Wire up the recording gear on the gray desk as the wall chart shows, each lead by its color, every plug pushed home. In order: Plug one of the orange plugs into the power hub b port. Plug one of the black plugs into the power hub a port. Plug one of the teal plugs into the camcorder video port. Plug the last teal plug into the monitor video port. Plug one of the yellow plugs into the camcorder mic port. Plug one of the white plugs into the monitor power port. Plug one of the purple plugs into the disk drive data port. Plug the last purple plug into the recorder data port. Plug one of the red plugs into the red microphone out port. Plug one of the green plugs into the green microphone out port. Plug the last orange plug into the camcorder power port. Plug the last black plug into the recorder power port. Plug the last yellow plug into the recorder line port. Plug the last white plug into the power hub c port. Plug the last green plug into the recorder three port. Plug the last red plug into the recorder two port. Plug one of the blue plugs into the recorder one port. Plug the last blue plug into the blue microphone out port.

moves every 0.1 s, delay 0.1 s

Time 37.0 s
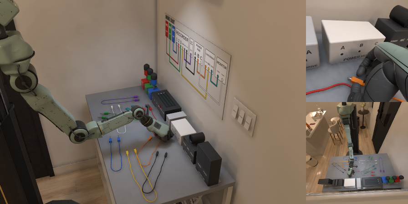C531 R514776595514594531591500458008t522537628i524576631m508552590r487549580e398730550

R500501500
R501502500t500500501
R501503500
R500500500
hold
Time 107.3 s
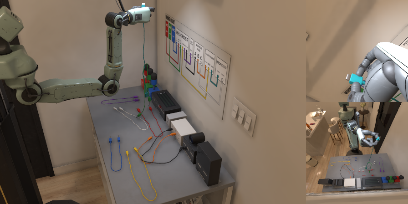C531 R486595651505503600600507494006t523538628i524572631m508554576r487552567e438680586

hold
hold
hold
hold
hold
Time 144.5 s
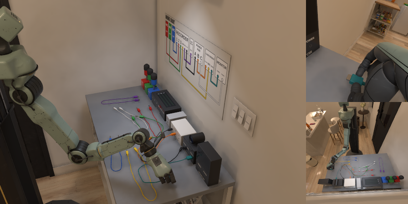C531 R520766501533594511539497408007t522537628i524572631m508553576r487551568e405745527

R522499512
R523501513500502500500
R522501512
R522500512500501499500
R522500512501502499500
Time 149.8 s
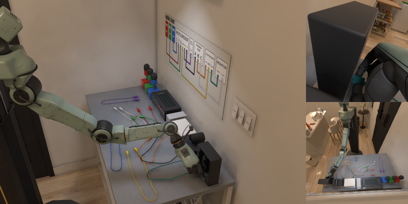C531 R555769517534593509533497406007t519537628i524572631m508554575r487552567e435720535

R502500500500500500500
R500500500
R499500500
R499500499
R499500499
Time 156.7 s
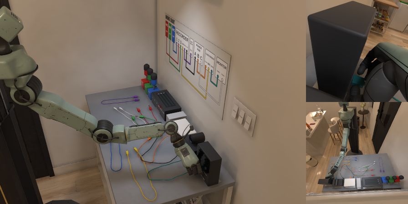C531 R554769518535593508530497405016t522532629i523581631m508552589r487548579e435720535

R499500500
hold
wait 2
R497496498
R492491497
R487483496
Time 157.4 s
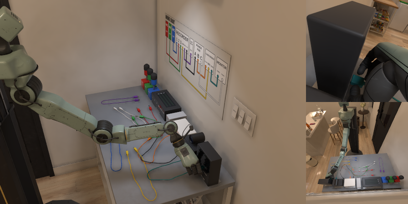C531 R554769518535593508530497405016t522532629i523581631m508552589r487548579e435720535

R483477496
R478479500500496500500
R473485505500491500500
R469493510500487501500
R467498513500484501500
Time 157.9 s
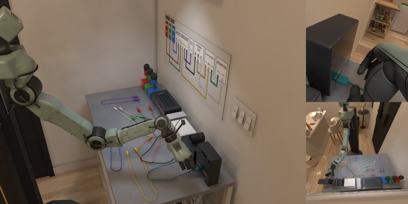C531 R543758517535593510536497407016t522532629i523581631m508552589r487548579e425731534

R467501515500483501500
R467502515500483501500
R467502515500483501500
R467501515500482501500
R467501515501482501500
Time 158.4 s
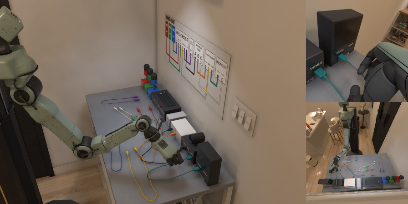C531 R524758526529594520563497422016t522532629i523581631m508552589r487548579e407744532

R466501515501483501500
R466501515500483501500
R467501515500483501500
R467501516501483501500
R467502516501482501500
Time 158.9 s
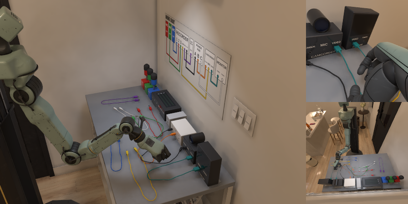C531 R507758534521594527583497444016t522532629i523581631m508552589r487548579e392751530

R467502516500482501500
R467501516500483501500
R467501516501483501500
R467501516501482501500
R468501516501482501500
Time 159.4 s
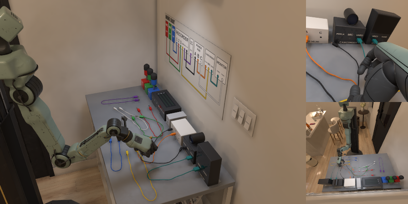C531 R488758543511594532596497474016t522532629i523581631m508552589r487548579e379755530

R468502516500483501500
R467502517500483502500
R467502517501483502500
R471507515501485501500
R478513512500487501500
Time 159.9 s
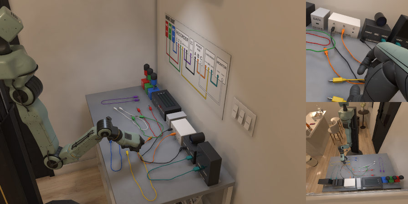C531 R467759553498594533600499509016t522532629i523581631m508552589r487548579e369757530

R487522507500492501500
R495527503
R500522501
R500514500
R500507500
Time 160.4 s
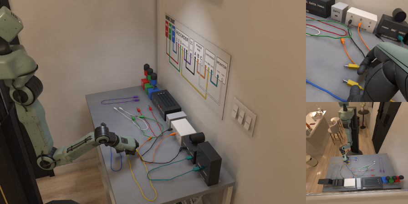C531 R460770556493594533598499522016t522532629i523581631m508552589r487548579e360758530

hold
R500500500
hold
Rt500501500i500498500
Rt500504500i500496500
R501501500t501504498i501495498m500500499r500500499
R501503500501499500500t500500499i500499500m500500501r500500501
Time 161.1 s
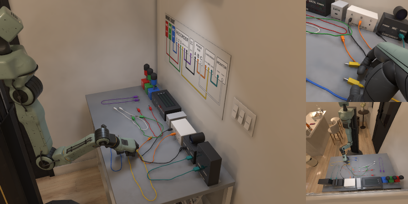C531 R460772556493594533598499521014t522533629i523579631m508552589r487548579e359758530

R501504500t500501500i500499500
R501504500500499500500t500504499i501495499m500500499r500500499
R501505500t500500501i500499500m499500500r499500500
R500505500t500501500i500499500r499500500
R499505499i499503501m500500501r500500501
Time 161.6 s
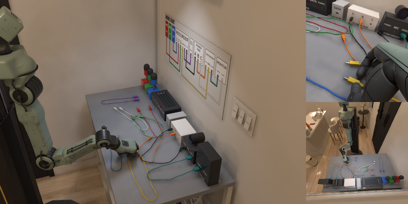C531 R461774556493594533597499523008t523537628i524574629m508552589r487548579e359758530

R500504499
R500502500
hold
R500500500
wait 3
R500501500
hold
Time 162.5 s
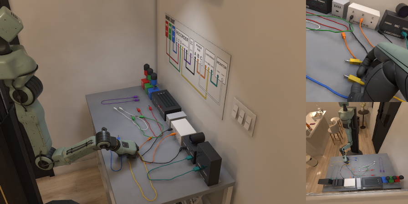C531 R461776556493594533597499523009t523537628i523577630m508552589r486548580e358758530

R500501500
R500501500
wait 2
Rt500501500i500499500
Rt500504500i501495500
hold
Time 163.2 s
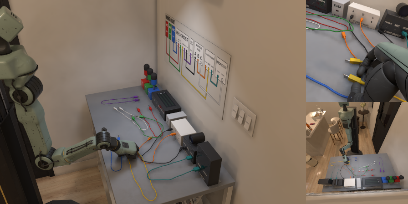C531 R461776556493594533597499523009t523537628i523577630m508552589r486548580e358758530

Ri501495500
Ri500495500
Ri500495500
Rt500502500i499500500
R500501500t500503498i501496497m500500499r500500499
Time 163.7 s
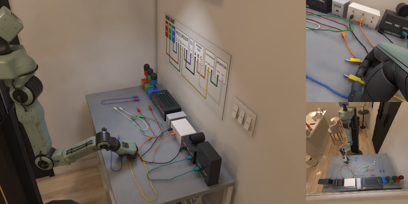C531 R461776556493594533597499523001t523540628i524569631m508552589r486548580e358758530

Rt501509495i502491494m500500496r500500496
R500501500t502514493i503486492
R500501500m500500496r500500496
Rt501514494i502486493m500500496r500500497
R500502500m500500496r500500497
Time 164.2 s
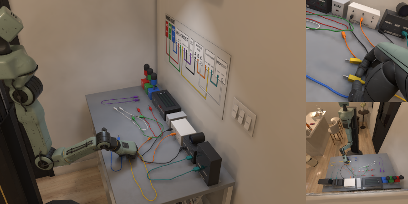C531 R461777556493594533597499523000t523542627i525568630m508552586r486548576e358758530

R500502500m500500496r500501497
Rt502514493i503486492m500500496r500501497
R500502500
R500501500m500500497r500501497
hold
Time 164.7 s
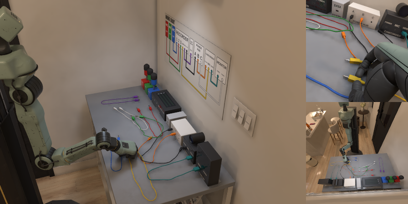C531 R461776556493594533597499523000t522542628i525568630m508552579r486550571e358758530

Ri502486492m500501498r500501497
hold
hold
hold
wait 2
R499498500
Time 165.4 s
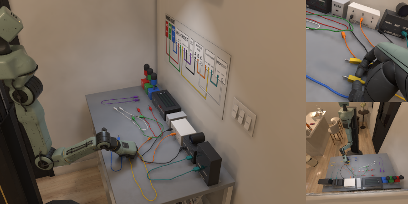C531 R461776556493594533597499523000t523542628i526568630m508553576r486551567e358758530

R499493501
R500484501
R501476500
R501471499
R502470499500501500500
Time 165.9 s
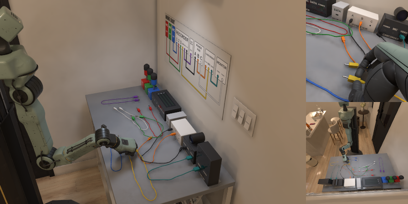C531 R461770556493594533597499523000t522542628i526568630m508553576r486551567e361758530

R506476497500505500500
R512483495500509499500
R517490493500512498500
R520495491499515497500
R521497491499516497500
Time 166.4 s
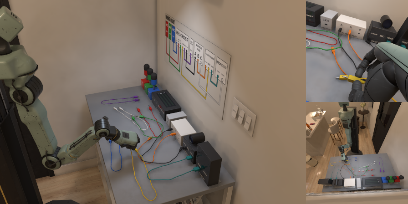C531 R466758554499594534599497510000t522542628i526568630m508553576r486551567e368757530

R520498491499516497500
R521498491499517497500
R521497491499517496500
R521496491499516496500
R521497492499516496500
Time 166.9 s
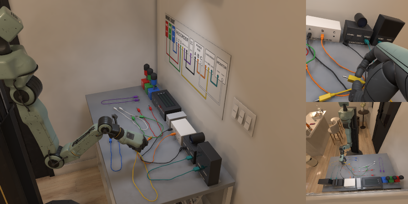C531 R479757549515594530597492478000t522542628i526568630m508553576r486551567e370757531

R521497492499517497500t503514493m500501499r500501500
R521497491499517497500
R521497492499516496500
R520498492499516497500
R521498491498516497500
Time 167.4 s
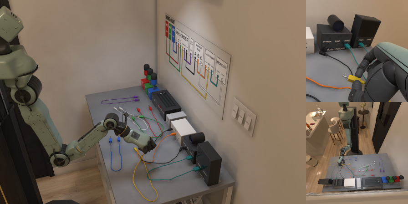C531 R491755543529593522585486449000t523542628i526568630m508554576r486552567e376756533

R521498492498516497500
R521497492499517497500
R522498493499517497500
R523503497498516497500
R524507502497515497500
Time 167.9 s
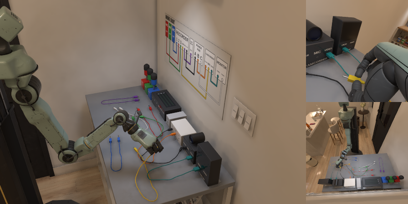C531 R502754539538592511566482428000t523542628i526568630m508554576r486552567e387753537

R525511506497515497500
R526514509497515498500
R527516510497515498500
R527515510497514498500
R524514510497513499500
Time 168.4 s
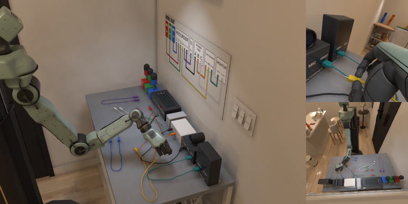C531 R517759540543590495541475412000t523542628i526568630m508554576r486552567e401746545

R521513509497512499500
R520512508498509498500
R521511508499505499500
R519509507500502500500
R513506505
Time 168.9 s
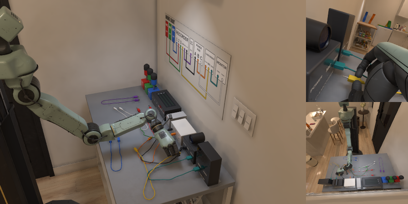C531 R531768545543588480520469407000t523542628i526568630m508554576r486552567e416735553

R507503503
R502501502
hold
R500500500
hold
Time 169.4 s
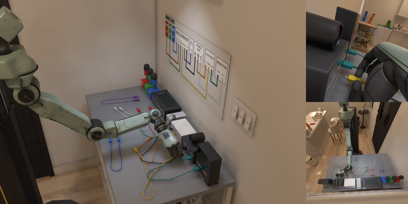C531 R535770546543588480520470407000t523542628i526568630m508554576r486552567e420731554

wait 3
R501500500
R502499501
R503499501t504514493
R503499501499500501500
R503499501
hold
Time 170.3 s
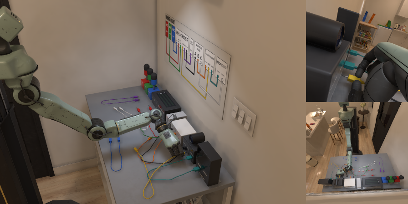C531 R536769547543588480520469407000t523542628i526568630m508554576r486552567e422730555

R501499501
R501499501
R502499501
R502500501
R502500500
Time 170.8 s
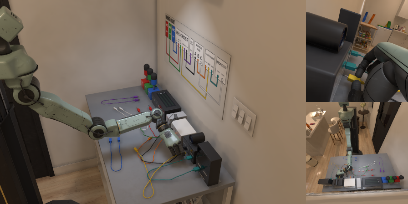C531 R537769547542588479520469407000t524542628i526568630m508554576r486552567e423729555

R502500500
R502500501
R503500502
R504499502
R504499502
